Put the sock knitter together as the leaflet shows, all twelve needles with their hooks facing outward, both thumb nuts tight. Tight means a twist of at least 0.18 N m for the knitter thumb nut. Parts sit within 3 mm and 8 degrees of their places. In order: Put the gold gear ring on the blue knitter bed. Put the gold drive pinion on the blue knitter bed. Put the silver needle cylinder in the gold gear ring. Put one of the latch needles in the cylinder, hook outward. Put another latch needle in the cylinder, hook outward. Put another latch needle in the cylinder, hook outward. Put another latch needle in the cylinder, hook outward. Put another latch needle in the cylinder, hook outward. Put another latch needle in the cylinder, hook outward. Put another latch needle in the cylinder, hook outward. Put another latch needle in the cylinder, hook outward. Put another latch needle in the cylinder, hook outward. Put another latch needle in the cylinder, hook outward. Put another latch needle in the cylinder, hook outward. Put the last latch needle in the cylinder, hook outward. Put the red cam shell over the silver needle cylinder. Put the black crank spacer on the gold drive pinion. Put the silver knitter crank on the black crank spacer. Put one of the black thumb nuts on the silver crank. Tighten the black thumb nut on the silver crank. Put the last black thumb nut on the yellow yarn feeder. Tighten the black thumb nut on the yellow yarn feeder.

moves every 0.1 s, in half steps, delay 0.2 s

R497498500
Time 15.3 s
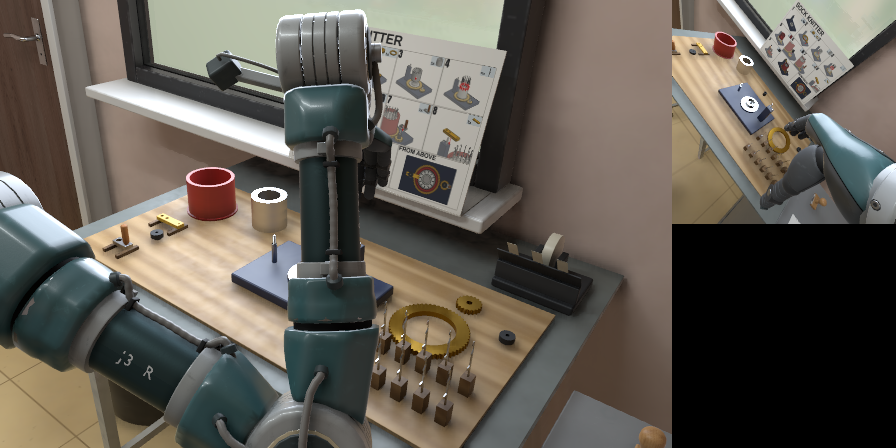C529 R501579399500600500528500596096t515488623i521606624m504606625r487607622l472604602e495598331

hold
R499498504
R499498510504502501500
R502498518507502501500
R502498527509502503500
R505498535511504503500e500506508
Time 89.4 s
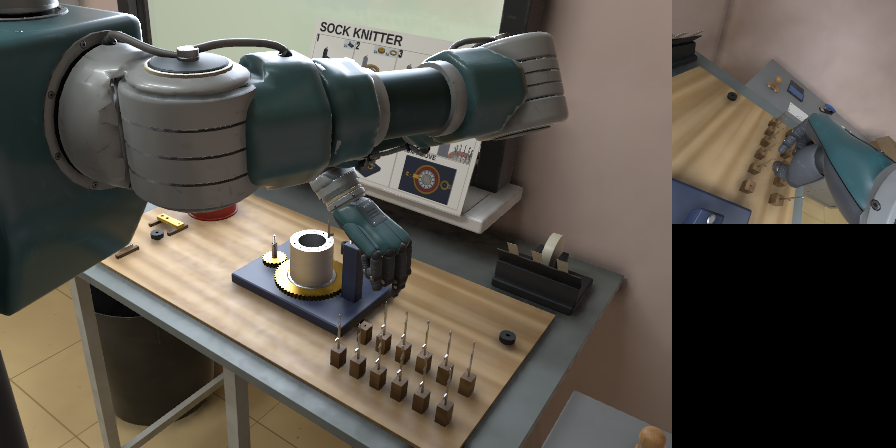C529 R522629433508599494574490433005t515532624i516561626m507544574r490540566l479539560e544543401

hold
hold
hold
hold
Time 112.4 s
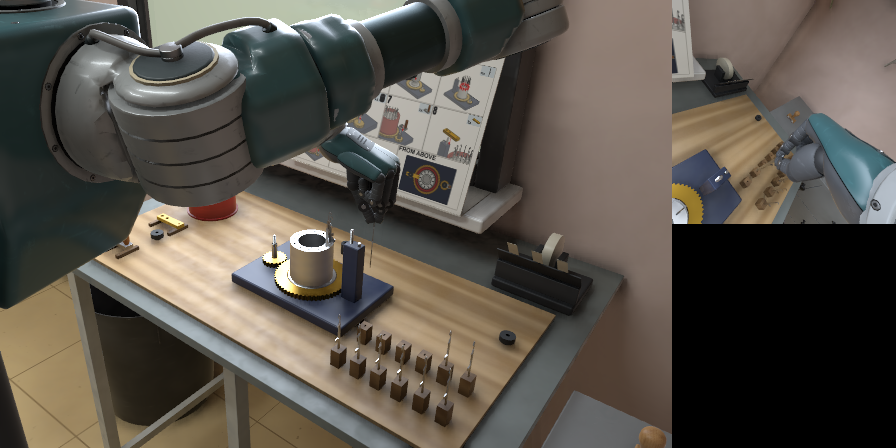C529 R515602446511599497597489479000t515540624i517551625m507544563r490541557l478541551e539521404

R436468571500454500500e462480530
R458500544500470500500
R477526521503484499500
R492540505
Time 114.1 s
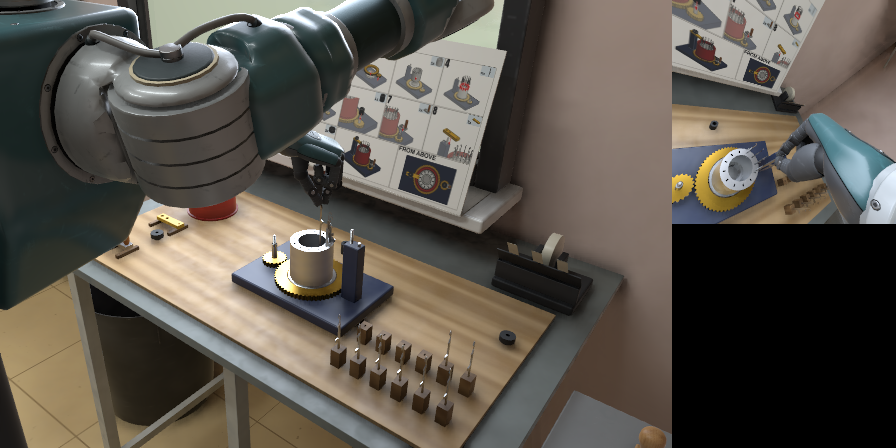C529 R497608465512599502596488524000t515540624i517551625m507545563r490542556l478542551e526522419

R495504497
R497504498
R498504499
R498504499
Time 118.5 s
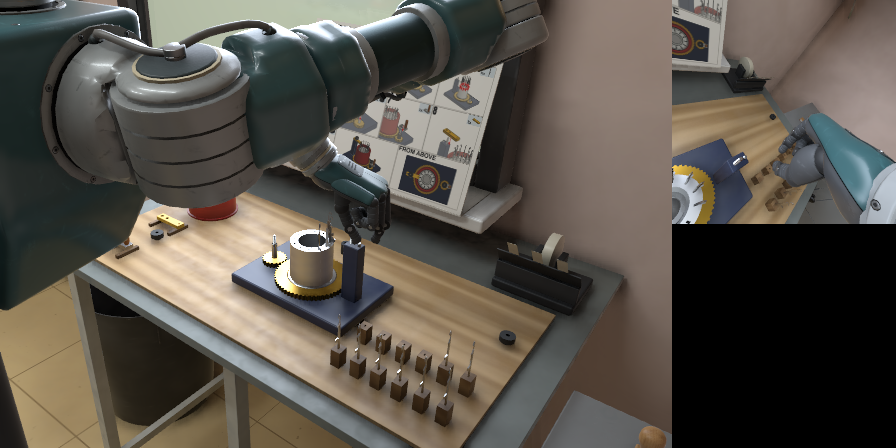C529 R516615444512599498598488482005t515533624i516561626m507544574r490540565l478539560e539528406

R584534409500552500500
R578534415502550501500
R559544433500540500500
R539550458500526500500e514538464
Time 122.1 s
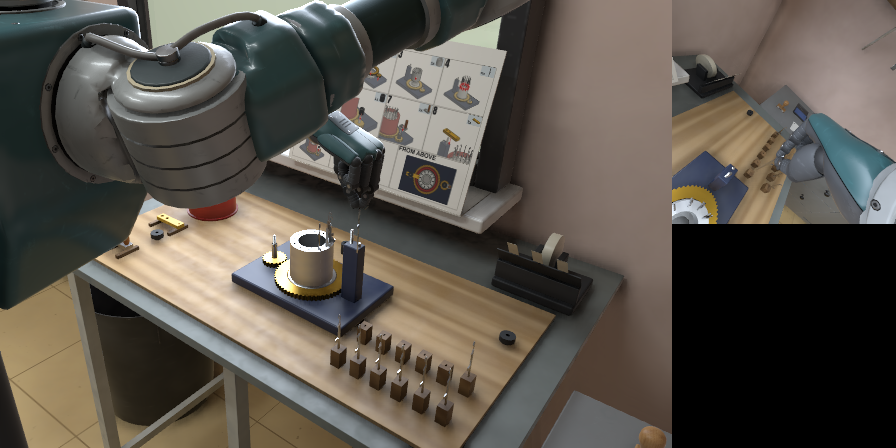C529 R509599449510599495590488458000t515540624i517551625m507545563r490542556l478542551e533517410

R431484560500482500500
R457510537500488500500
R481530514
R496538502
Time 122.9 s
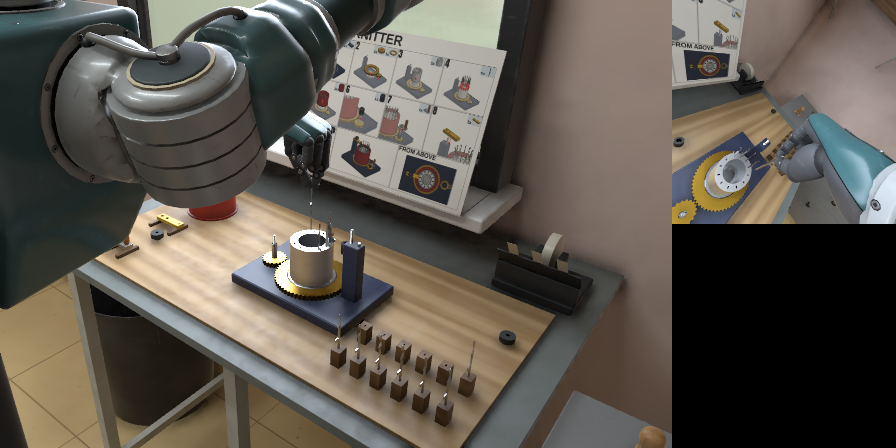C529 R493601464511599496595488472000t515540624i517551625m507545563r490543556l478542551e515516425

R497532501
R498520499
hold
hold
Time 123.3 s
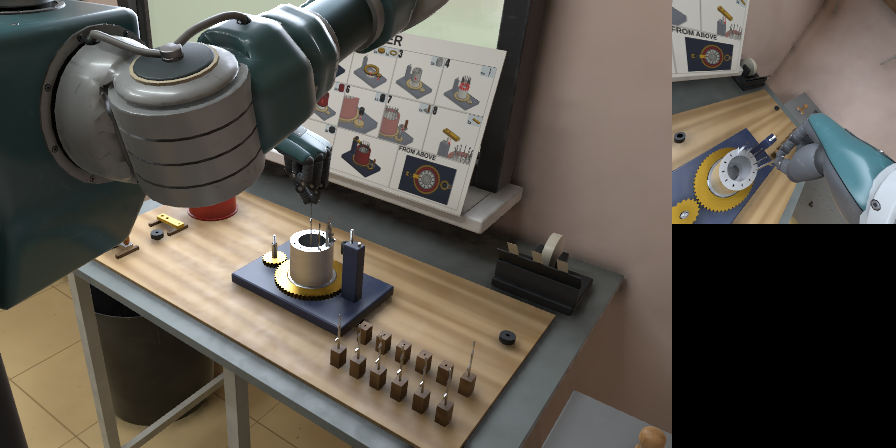C529 R493608465511599496595488472000t515540624i517551625m507545563r490543556l478542551e515522427

hold
hold
R494500501
R492502502497498501500
R493504500t503513496i502489496
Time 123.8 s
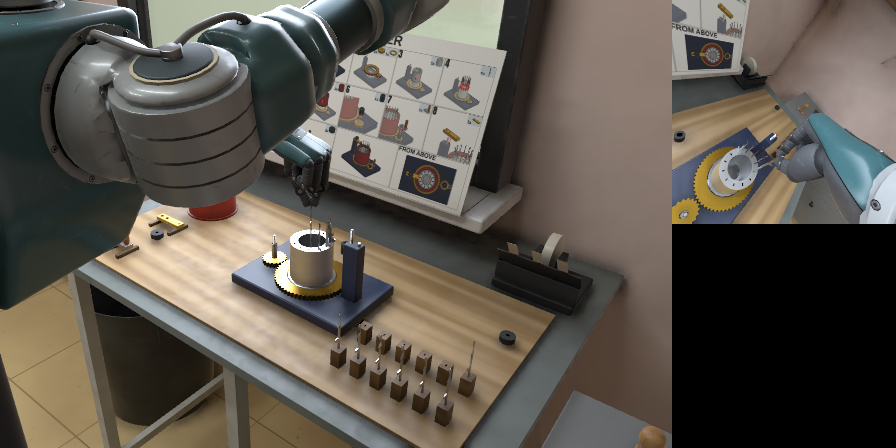C529 R493608464511599496595488472000t515540624i517551625m507545563r490543556l478542551e515522427

R496504500
R498504499
hold
R498502499
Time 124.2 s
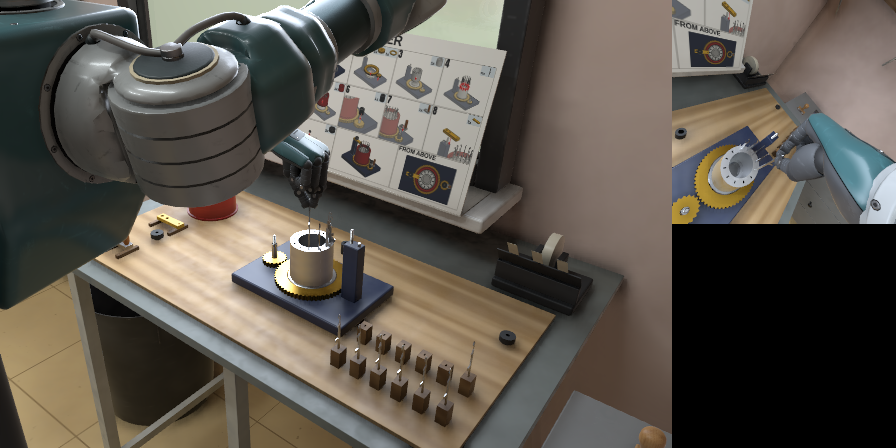C529 R492609465511599495596488473000t515541624i517552626m507545563r490543556l478542551e514523427

R498502499t503511496i502487495
R497504501
R496504500
R497506498
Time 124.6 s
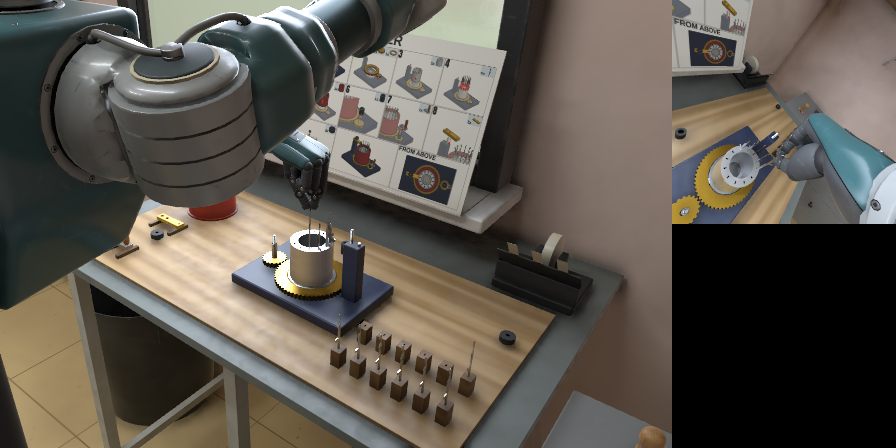C529 R492610465511599495596488473000t515541624i517552626m507545563r490543556l478542551e515523427

R498506499
R498508499
R497510498
R497512498
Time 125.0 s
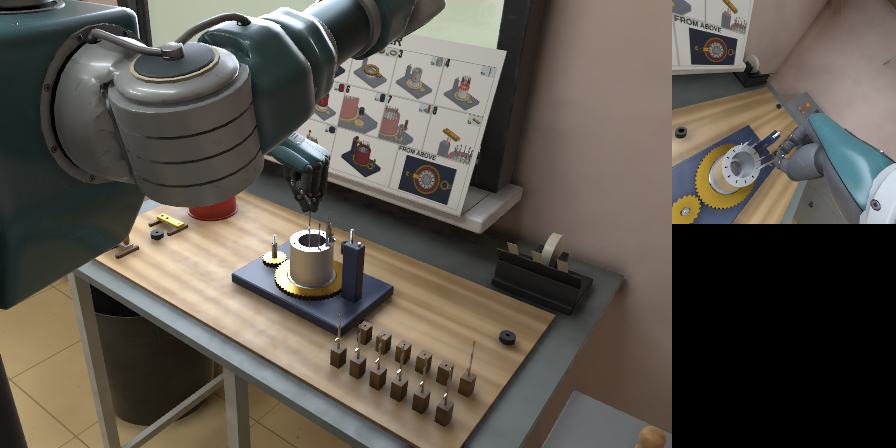C529 R492611465511599495596488473000t515540624i517552626m507545563r490543556l478542551e514524428

R497510498
R498510499
R498510499
R498512499
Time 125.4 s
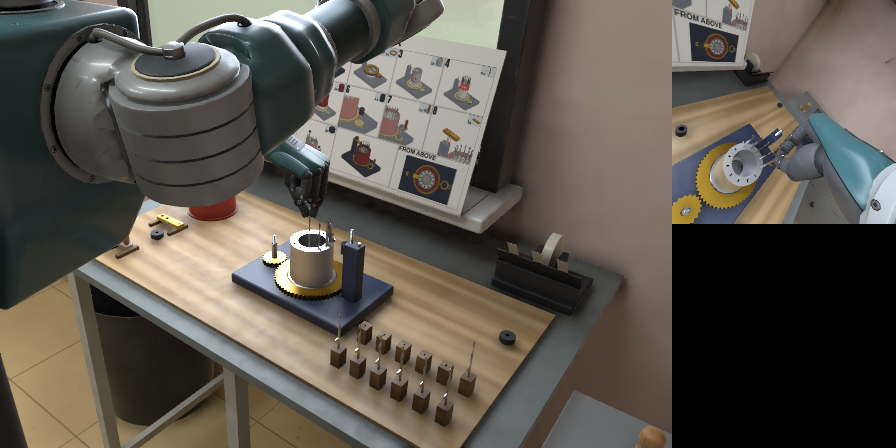C529 R492613465511599495596488473000t515540624i517552626m507545563r490543556l478542551e514526428

R497510498
R496510500
R496510500
hold
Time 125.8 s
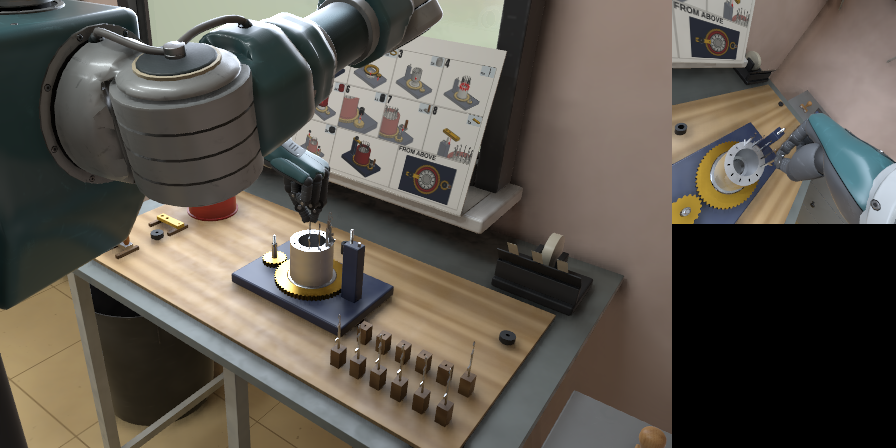C529 R492616465511599495596488473000t515540624i517552626m507545563r490543556l478542551e514527429

hold
hold
Rt501506498i501494498
R498496499t501500500i500499500
Rt500499500i500501500
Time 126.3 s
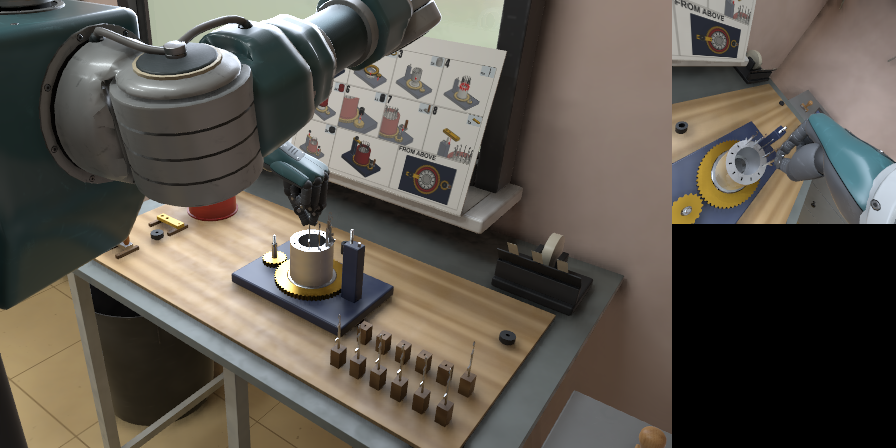C529 R492617465511599495596488473000t515540624i517552626m507545563r490543556l478542551e514528429

R498494499t500498500i500501500
R496494500t500498500i500503500
R496492500t500498499i499505500
Rt500495500i498513500m500499504r500499504l501498502
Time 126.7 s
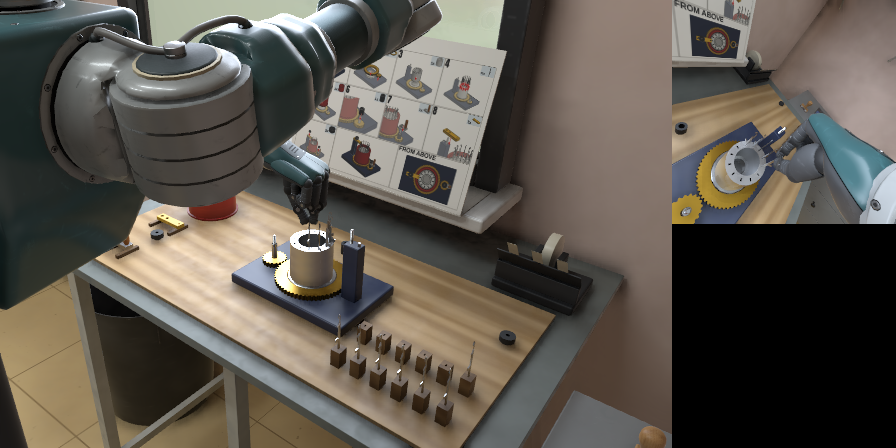C529 R492616465511599495596488473000t515537625i517551625m507545563r490543556l478542551e514528429

Rt500494500i498515499m500498507l500499503
R498500499t500496500i499509499m500498508r500498507l501498506
Rt500499500i500502500m499500506r500500504l500500504
R498496499t500503500i500499500m499501505r500499506l501499505
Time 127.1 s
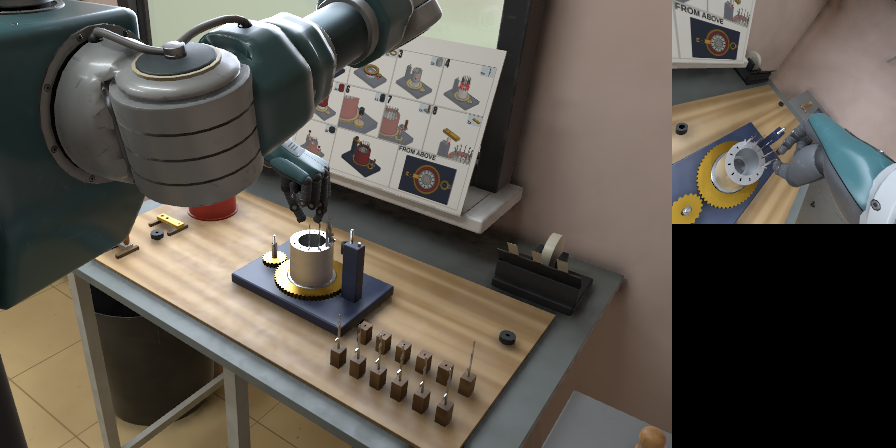C529 R492616465511599495596488473006t515532624i515562625m507543568r490542559l478540553e514527429

R503482492500502500500t501508498i501493498m500501502r500499503
R514468483500504500500t500501500i500498500m500500502r500499503
R539476461502510501500t500498500m500500501l500500501
R562496440502516501500
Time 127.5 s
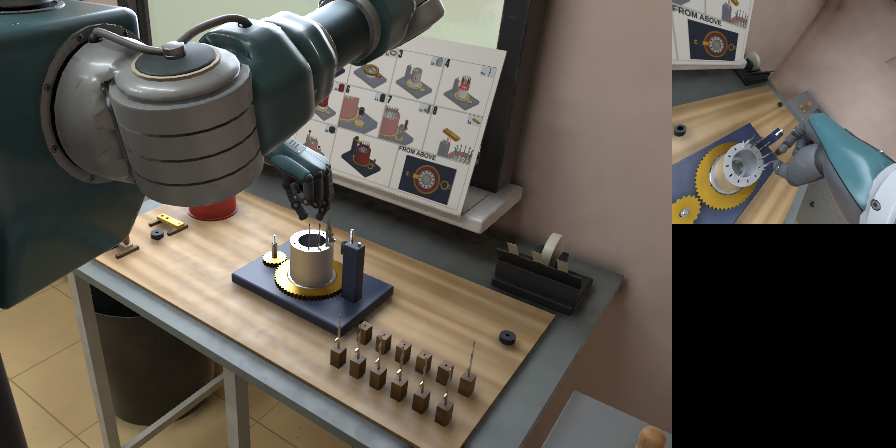C529 R493613464511599495595488472001t515536624i516560624m506544573r490540565l479539559e514527428

R580512423500520500500
R587520416500522500500
R590524415500524500500
R589524417500522500500
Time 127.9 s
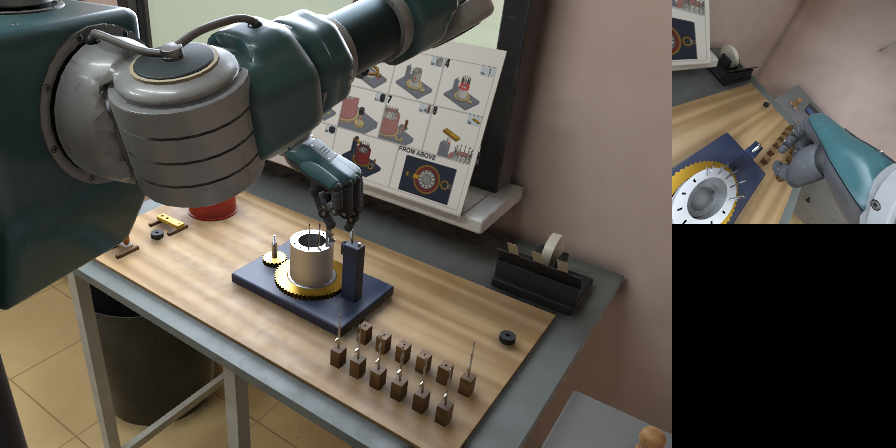C529 R506613451510599494592489462005t515532624i516561626m506543574r490540566l479539559e526524419

R586524417501522498500e561502423
R586526417501522498500e557506418
R587526416500522500500e564528401
R589526417500522500500e560536391
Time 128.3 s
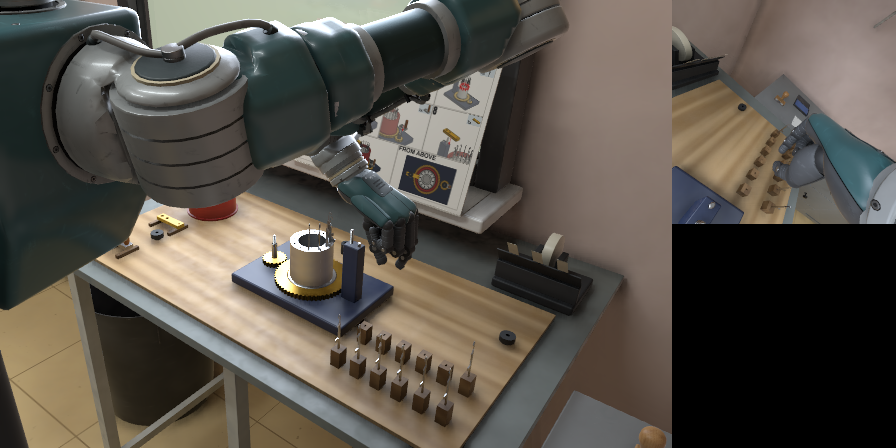C529 R525618434509599494584490447005t515532624i516561626m506543574r490540566l479539559e540525404

R587526416501522498500e551540388
R578528422501520498500e538546392
R558534442501516498500e525546421
R537544464500510500500e510538462
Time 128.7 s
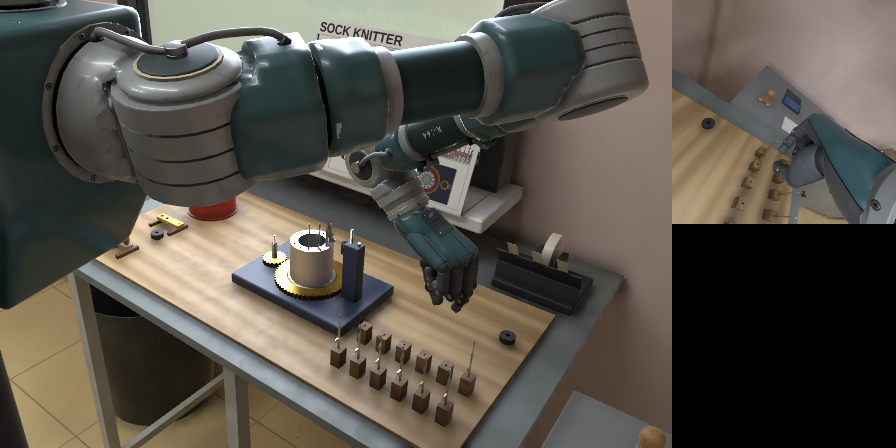C529 R544624417507600493575490435005t515532624i516561626m506543574r490540566l479539559e552531382

R515546484e502526494
R500540496e501528503
R496522500501500498500
hold
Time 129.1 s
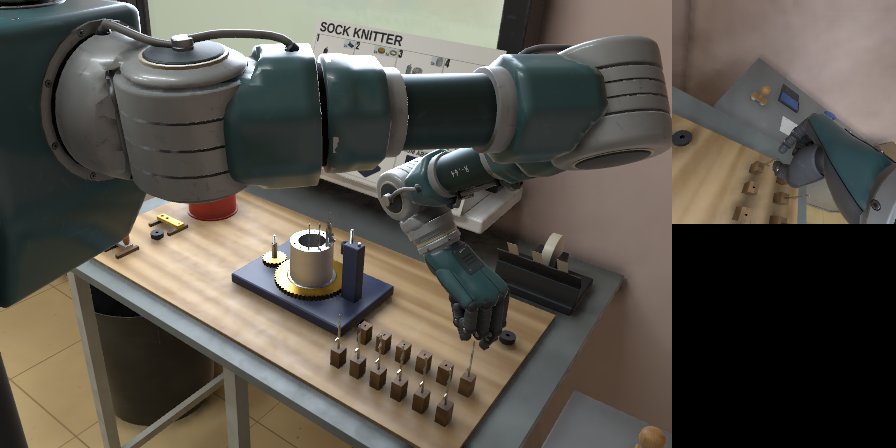C529 R551633410506600493571490430005t515532624i516561626m506543574r490540566l479539559e555538372

hold
hold
Rt500502500i500496500
R498498499t500504500i501494500
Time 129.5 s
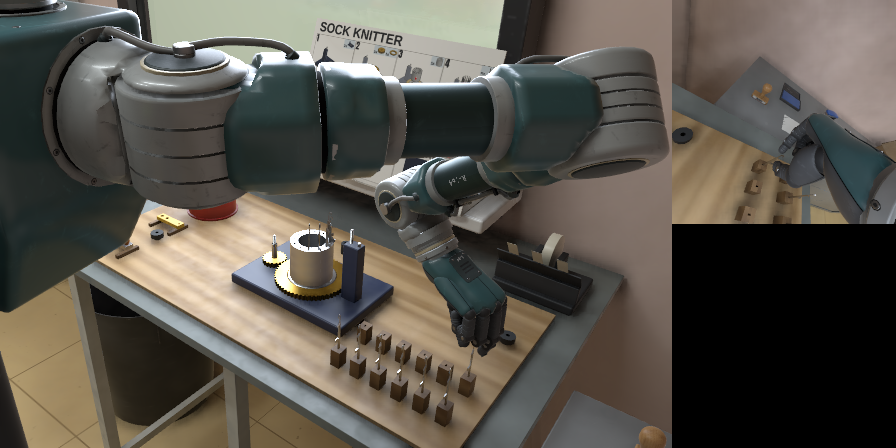C529 R551635410507600493571490430005t515532624i516561626m506543574r490540566l479539559e555541372

Ri501494500
Rt500504501i501494500
Rt500504500i501494499
Rt500504500
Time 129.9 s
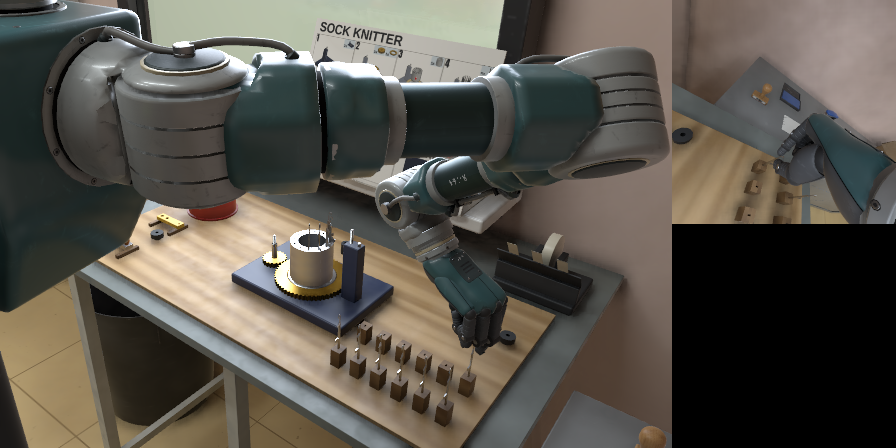C529 R551635410507600493571490430000t515536624i516556626m506543574r490540566l479539559e555541372

Rt500506500
Rt500504499i500496499
Rt501508497i501491497m500500498r500500498l500500498
Rt501512495i502485494m500500497r500500497l501500497
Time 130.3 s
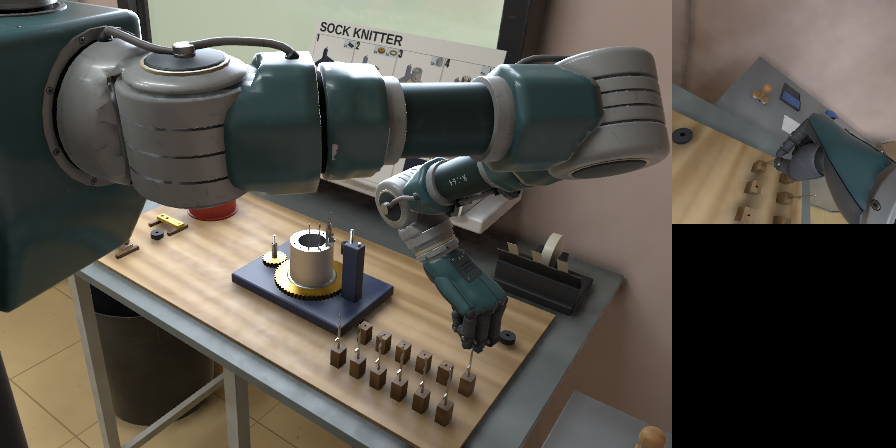C529 R551635410507600493571490430000t515539625i517552626m506543574r490540566l479539559e555541372

R497496498t502512495m500500497
R497474498t502514495m500500497r500500497l501501497
R497450501i502488495m500500497r500500497
R496426502m500500497l500500498
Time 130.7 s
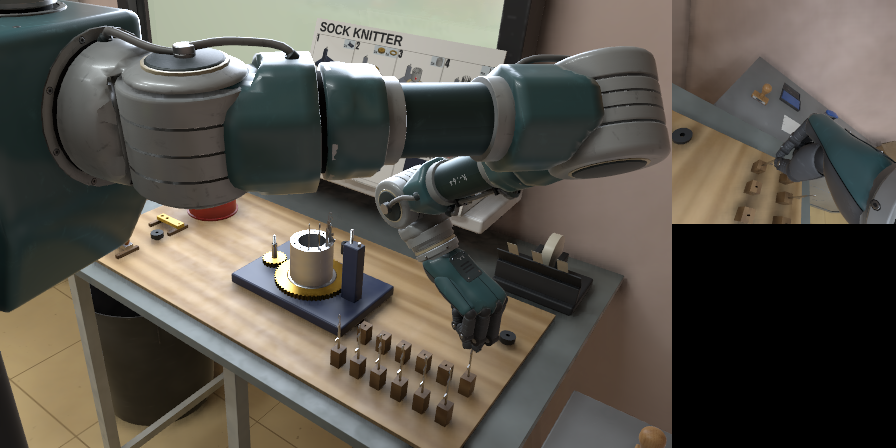C529 R551634410507600493571490430000t515539624i517550625m506544571r490540563l479539557e555540372

R488416507m500500497r500500497l500500498
R467418526
R439428551m500500497r500501497l500501498
R417440575498502499500
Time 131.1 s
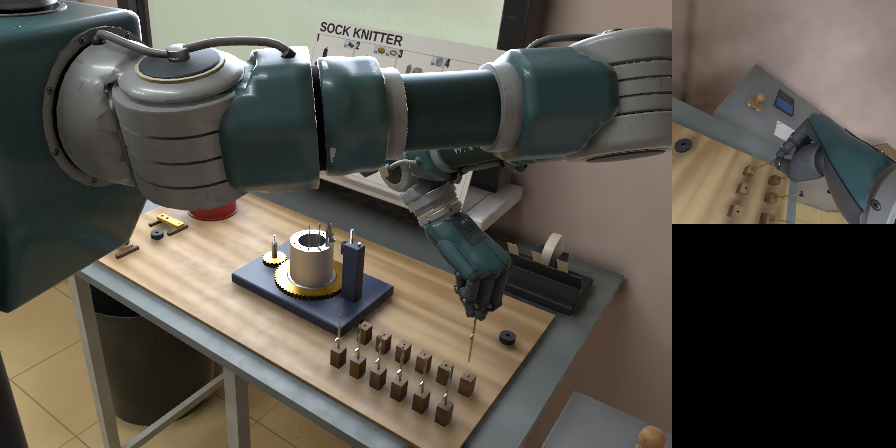C529 R550619411507600494571491430000t515539624i517550625m506544568r490540560l479540554e556535367

R405448586m500500497r500501498l500501498e464464612
R399454587e449450621
R397452586498500499500e432438621
R397454584m500501498r499501499l500501499e421440613
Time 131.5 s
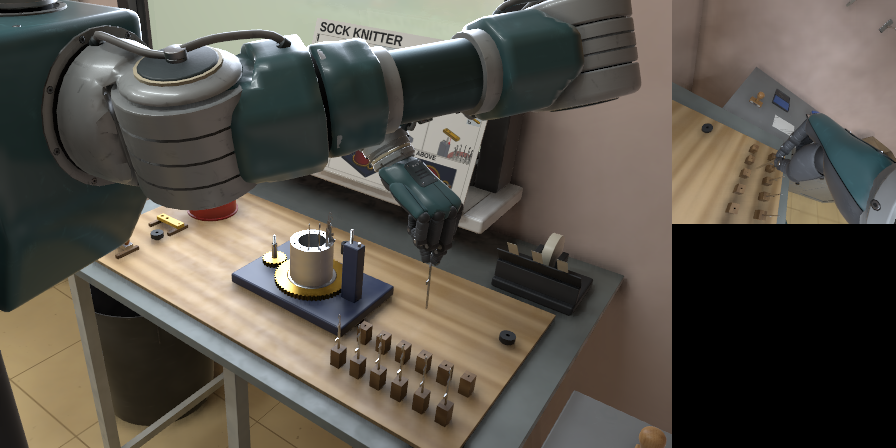C529 R533607427507599493570490430000t515539624i517550625m506544565r490541557l478541552e551529383

R397454586500502500500e415454603
R399456587499502502500e407456593
R399456587e403466585
R403456585500500500500e406480573
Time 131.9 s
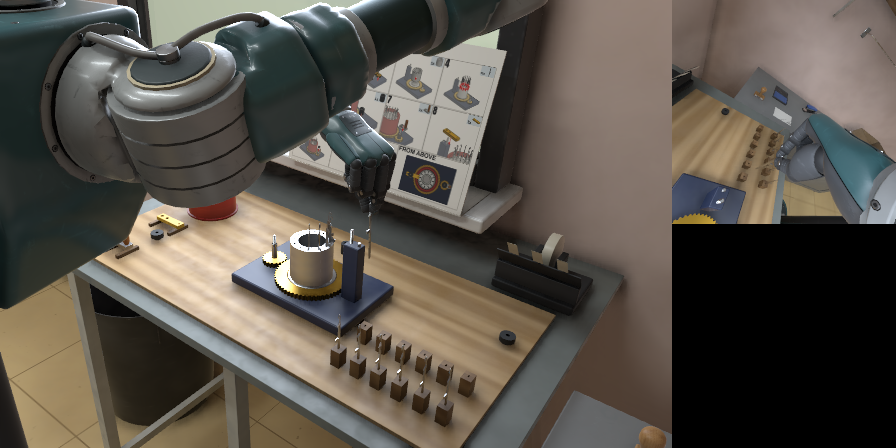C529 R512598445508599492570488429000t515539624i517550625m506545563r490542556l478542551e535518407

R407462578e415498562
R428484561500502500500
R448510540
R475530520
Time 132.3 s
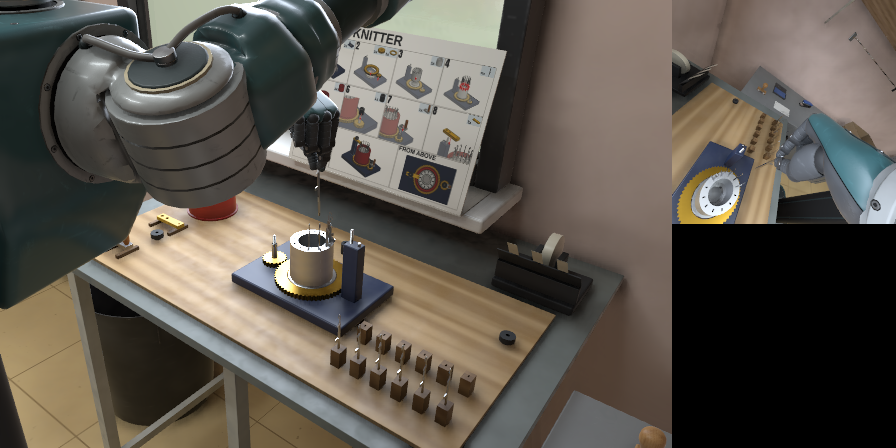C529 R493590462508599491569488429000t515539624i517550625m506545562r490542556l478542551e516513423

R491538506
R498540499
R498538499
R498538499
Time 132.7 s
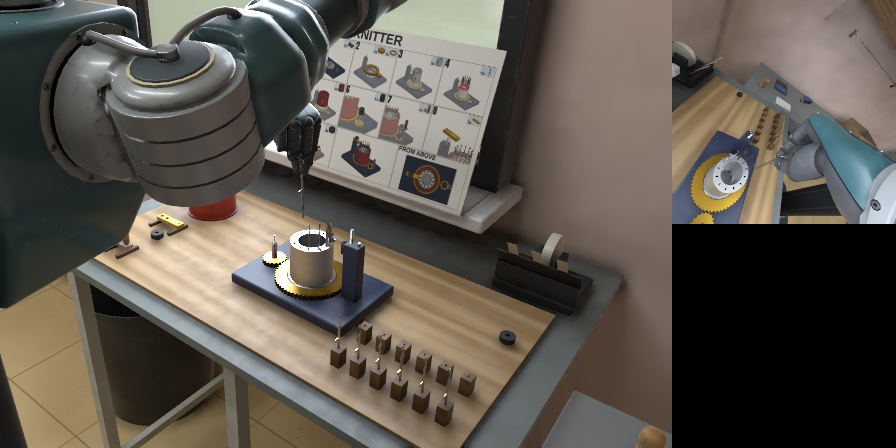C529 R489596466508599490569488428000t515539624i517550625m506545562r490542556l478542551e509518429

R498536499
R498536499
R497534498
R497522498
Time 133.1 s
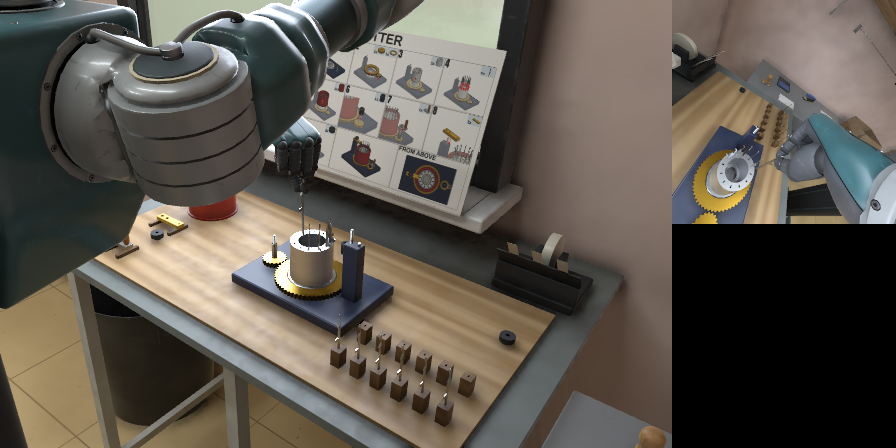C529 R489604466508599490569488429000t515539624i517550625m506545562r490542556l478542551e509522430

hold
hold
hold
hold
R498500499
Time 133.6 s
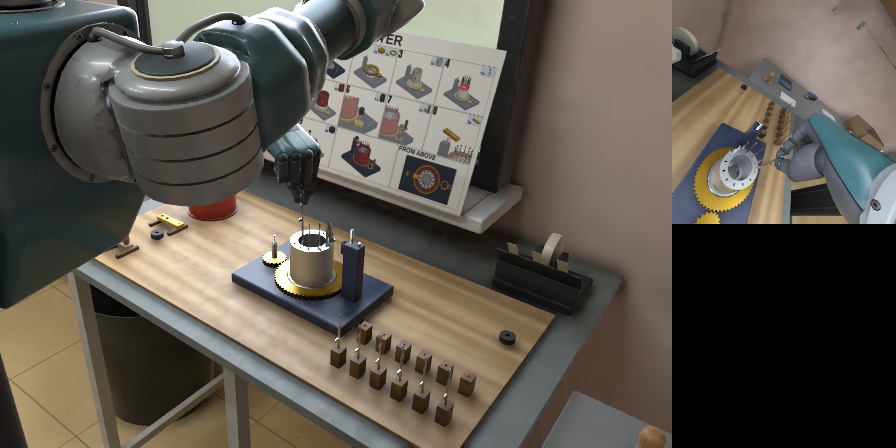C529 R489608466508599491569488429000t515539624i517550625m506545562r490542556l478542551e509525431

R496504500502500501500
R494506498501500503500
R494506498
hold
R496504500
R497504498
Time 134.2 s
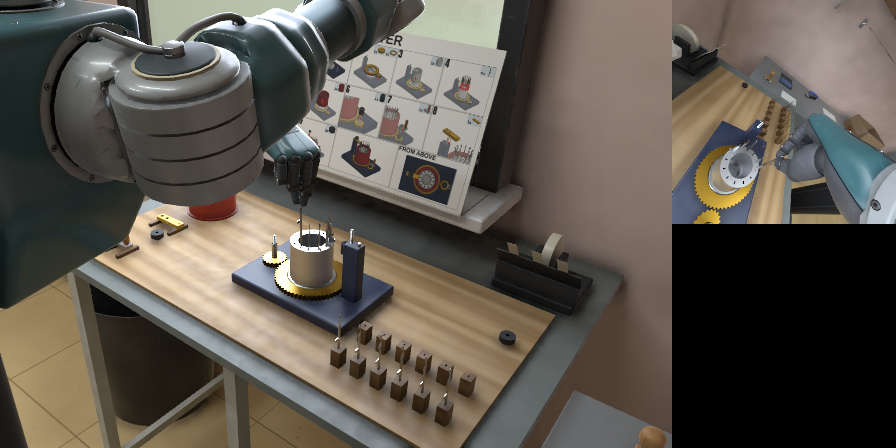C529 R488609466506599491569489428000t515539624i517550625m506545562r490542556l478542551e509526431

R497504498
R498502499
R498502499
R498504499
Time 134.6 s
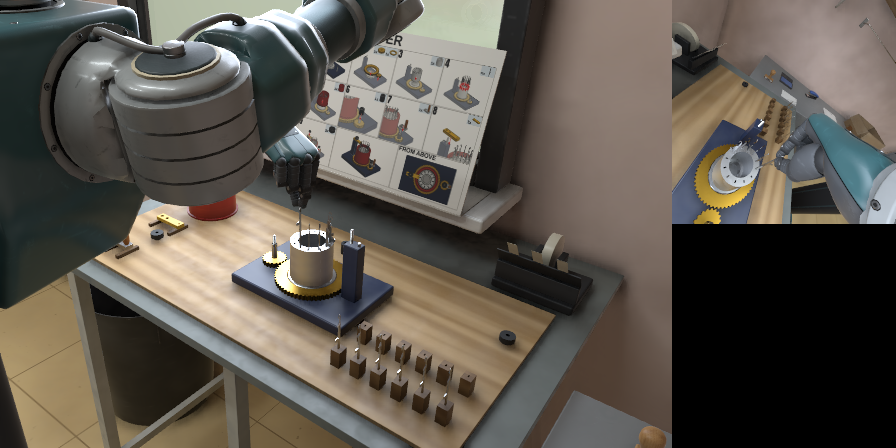C529 R488610466506599491569489429000t515539624i517550625m506545562r490542556l478542551e509527431

R497506498
R497506498
R497508498
R498510499
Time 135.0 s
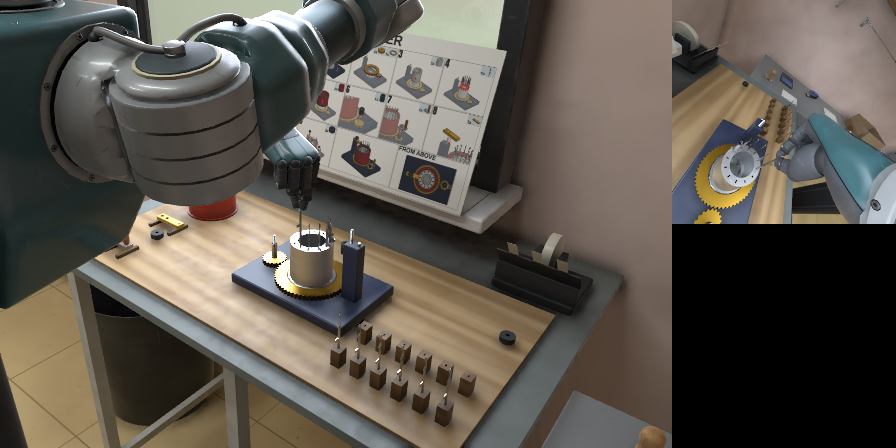C529 R488610466506599491569489428000t515539624i517550625m506545562r490542556l478542551e509527431

R498510499
R498510499t503514495r500501499
R497512498
R496512500
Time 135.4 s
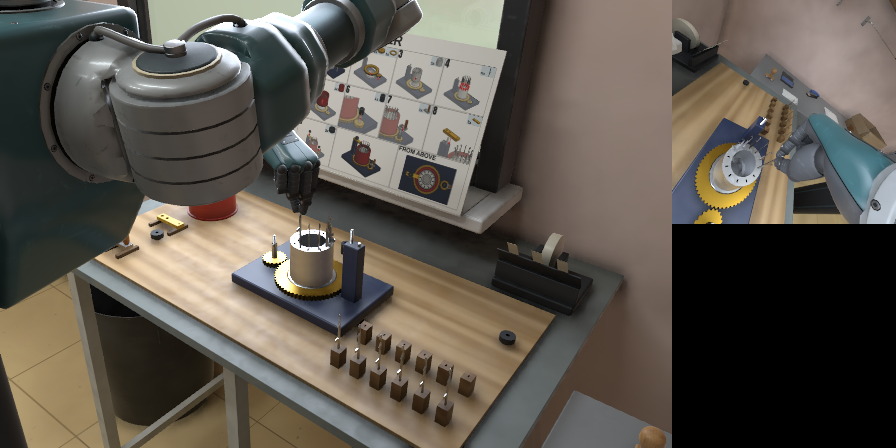C529 R488613466506599491569489428000t515539624i517550625m506545562r490542556l478542551e509529432

R496512500
R498510499
R498510499
R497510498
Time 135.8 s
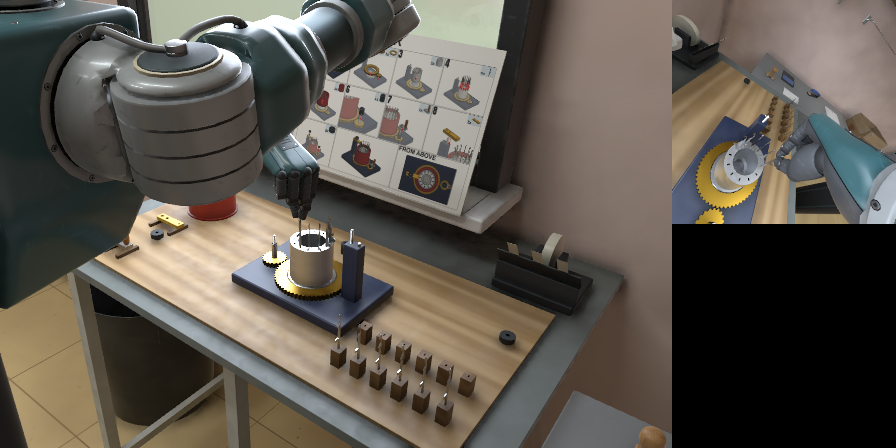C529 R488615466506599491569489429000t515539624i517551625m506545562r490543556l478542551e508530432

hold
hold
hold
hold
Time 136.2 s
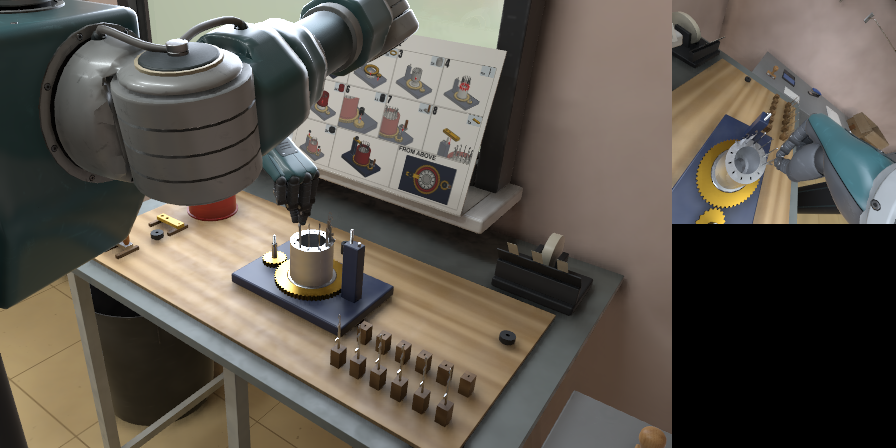C529 R488617466506599491569489429000t515539624i517551625m506545562r490543556l478542551e508532432

hold
R498498499
hold
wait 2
R498498499t502507498i501494498
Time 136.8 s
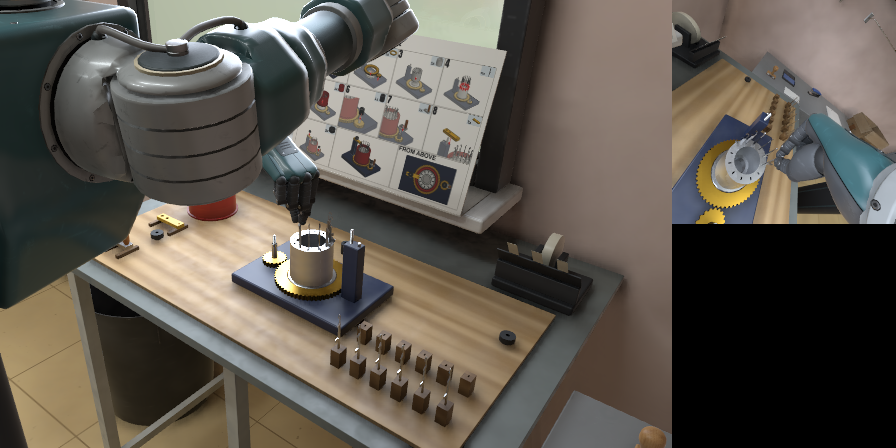C529 R488617466506599491569489429000t515539624i517551625m506545562r490543556l478542551e508531432

R498496499t501500500i500499500
R498494499t500499500i500501500
R497494498t500498500i500501500
R497494498t500498500i500503500
R498494499t500498499i499508501
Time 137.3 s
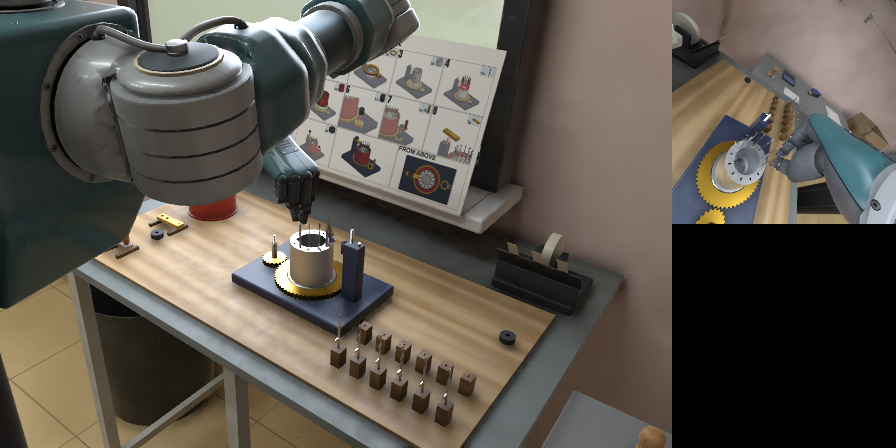C529 R488616466506599491569489428000t515537625i517551625m506545562r490543556l478542551e508531432

Rt500495499i498515500m500499504r500499504l500498503
Ri498515500m500499506r500499503l500499503
Rt500498500i499509499r500498507l501498506
Ri500500499m500500503r500499504l501499503
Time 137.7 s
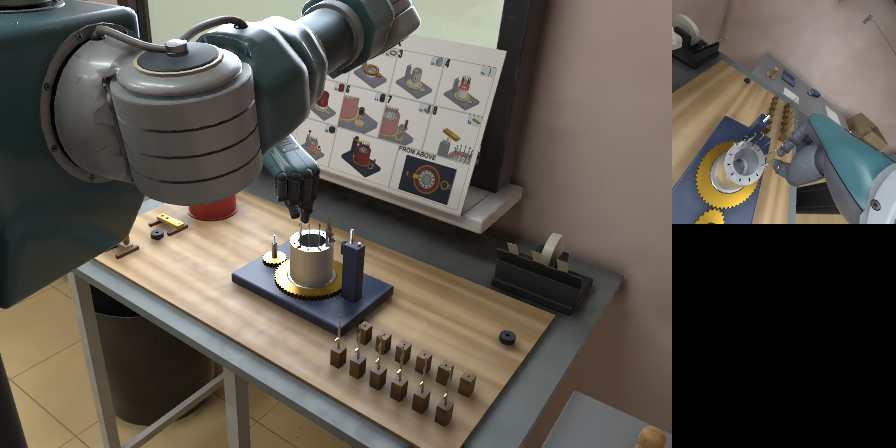C529 R488616466506599491569489428003t515533624i516558627m506544564r490542557l478541552e508531432

Ri500497500m500500502
R497494498t500501500i500498499m500500506r500499504l500499504
R498474492t501506499i501494499m500500504r500500503l500499503
R506458480t500500501i500499500r500500502l500500502
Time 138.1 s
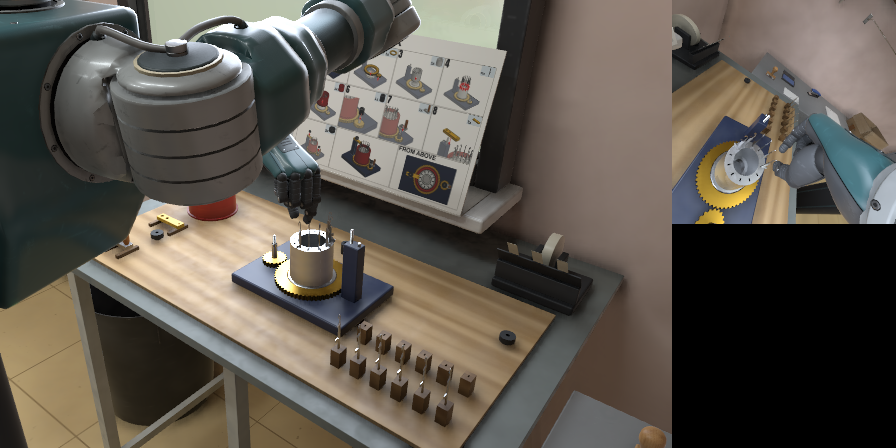C529 R488616466506599491569489428005t515532624i515562625m506543569r490541562l479540556e508531432

R520478446i500501501m500500502r500500501l501500501e538468474
R534512410500498500500t500497501
R543538385
R544548379503498499500
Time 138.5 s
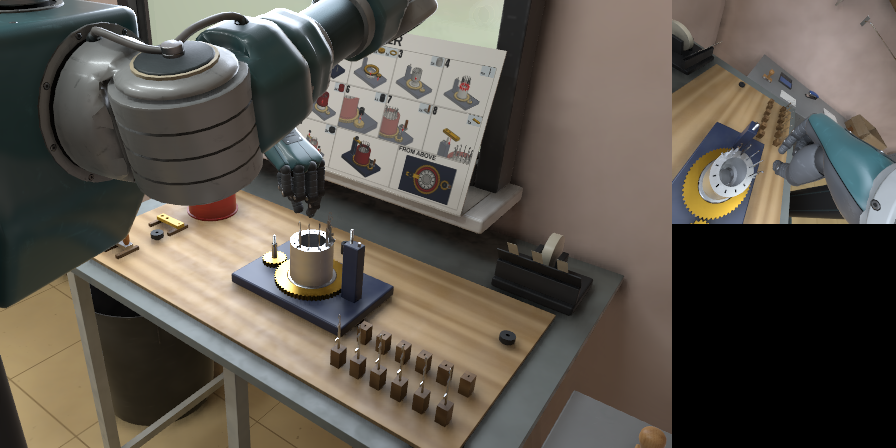C529 R491611459507599491569489429004t515533625i516561625m506543573r490540565l479539559e513525429

R543552378
R540552385500498500500
R531554411e549542460
R520558439e537556472
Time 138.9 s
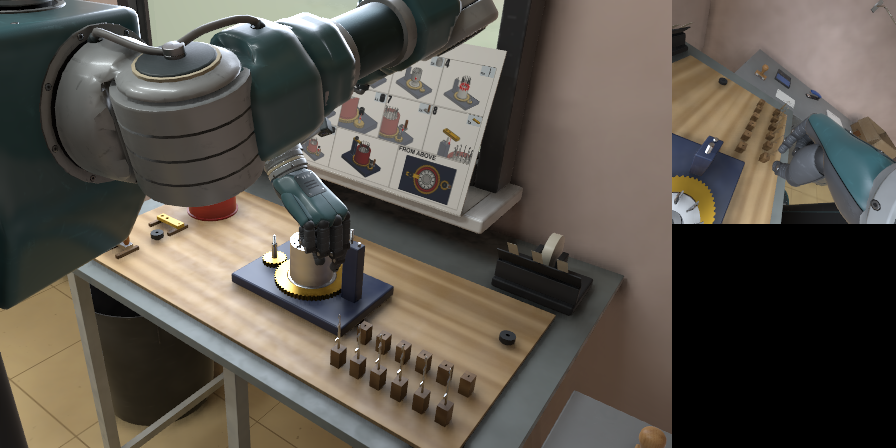C529 R499620437507600493570490429005t515533625i516562626m506543574r490540566l479539559e527526419

R508556469500500500500e516552489
R501546491e508546495
R497526501e505534496
Re501514498
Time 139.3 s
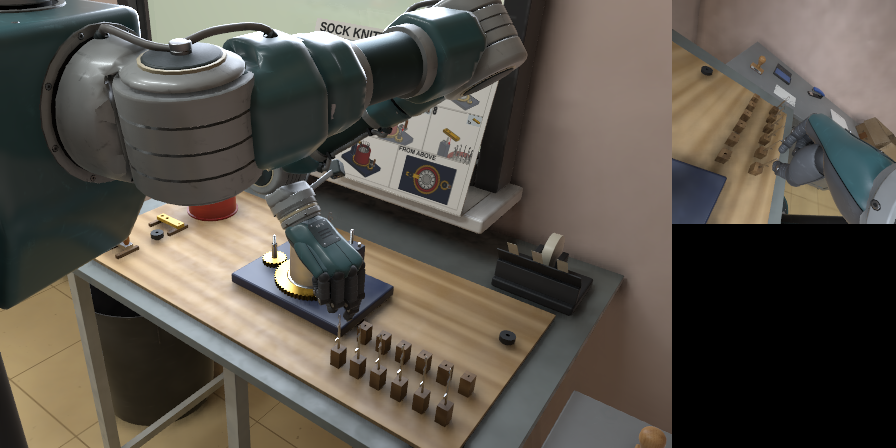C529 R505631423506600493571490430005t515533625i516562626m506543574r490540566l479539560e534535413

hold
hold
Rt500504500i500496500
R497500501t500506500i500494500
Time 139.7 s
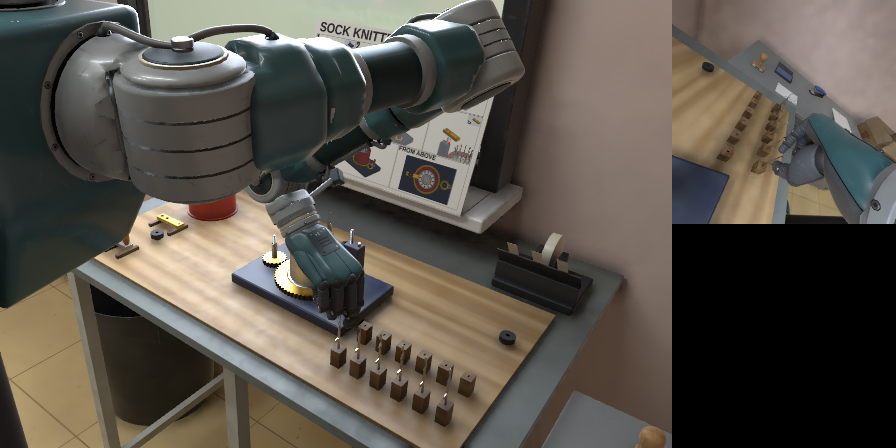C529 R505635424507600493571490430005t515533625i516562626m506543574r490540566l479539559e535538413

Rt500506500i501494500
R497500498t500506500i501493500
Rt500506500i501494500
Rt500504499i500495499
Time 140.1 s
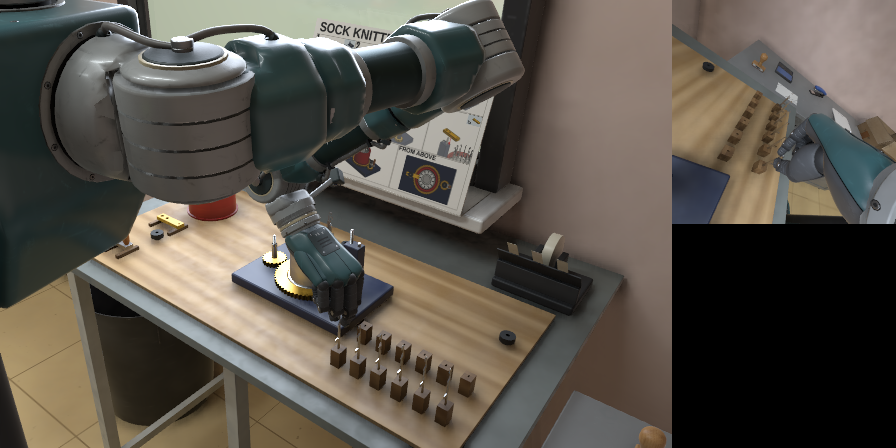C529 R504635424506600493571490430000t515538625i516556626m506543574r490540566l479539559e535538413

Rt500509497i501490497m500500498r500500498l500500499
Rt501514495i502486495m500500497r500500497l500500497
Rt501514494i502486494m500500497l501500497
Rt502515495i503485495m500500497r500500497
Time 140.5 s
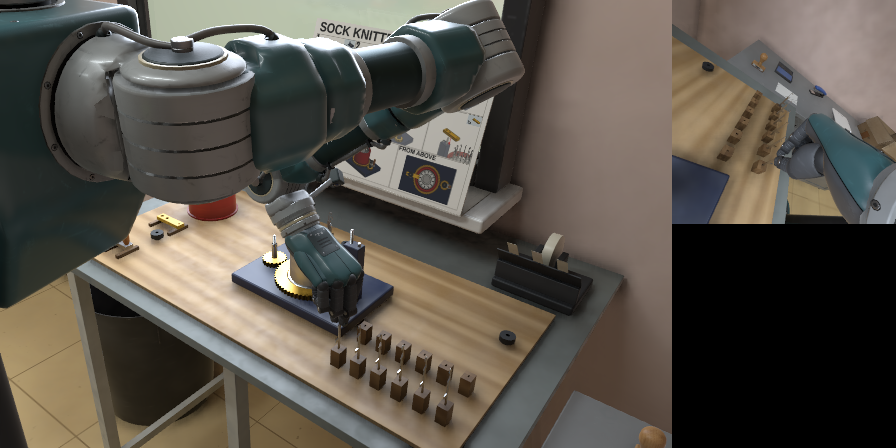C529 R504635424506600493571491430000t515541625i516553626m506543573r490540565l479539559e535538413

R498496499m500500497r500500497l501501497
R498474499m500500497
R497448501m500500497r500500497
R497426501m500500497r500501497l500500498
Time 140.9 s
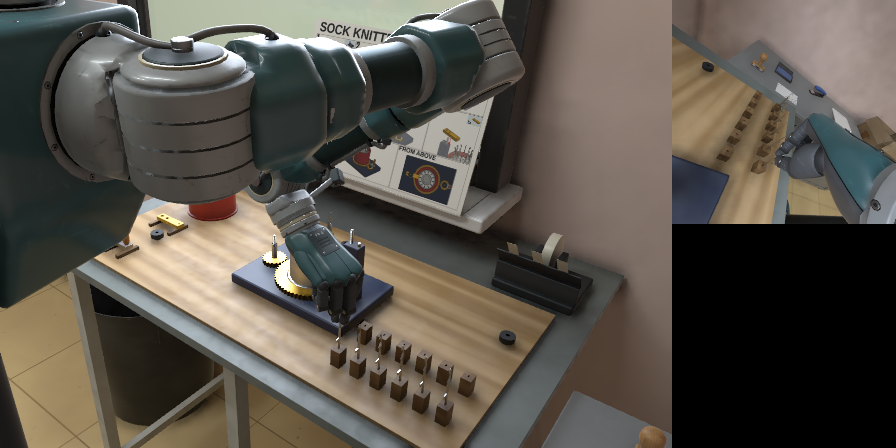C529 R505634424506600493571491430000t515541625i519552626m506543569r490540561l479539555e535538413

R494416506501502498500
R486412529498512499500m500500497r500501498l500500498
R474412559498520499500
R463418588498530499500t504514494m500501497r500501498l500501499
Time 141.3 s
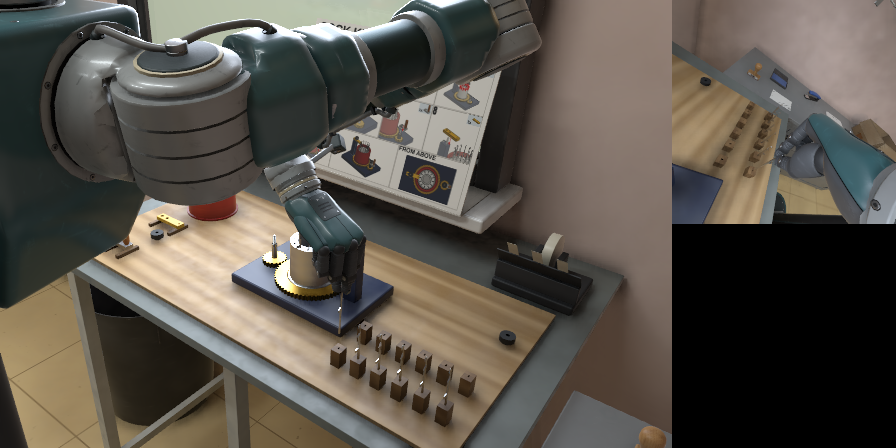C529 R504619424507600494570491429000t515542625i519552626m506543566r490541558l479540553e536530410

R456424602498536499500
R453428607498538499500e429464555
R453428607498538499500t504514495m500501499r499501499l500501499e423462553
R452430605500538500500e424478551
